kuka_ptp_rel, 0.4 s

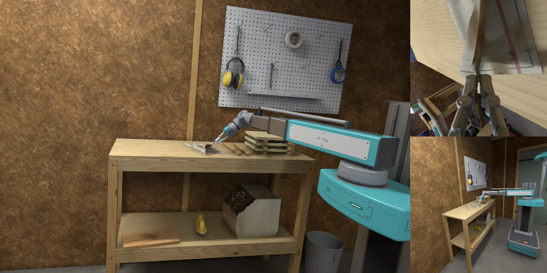R joints 77 106 130 42 -74 15, 346 -719 949, 69 -11 -71, -70 10 -70, 2. Torso joints 588. Camera 760 760 1242, -22 -96 -17, -97 21 8

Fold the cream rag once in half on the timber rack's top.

PTP_REL {A1 -1.78, A2 5.3, A3 5.1, A4 -16.31, A5 -4.78, A6 5.24}
GRIP(5.3)
SET_torso({t1 -1.0})
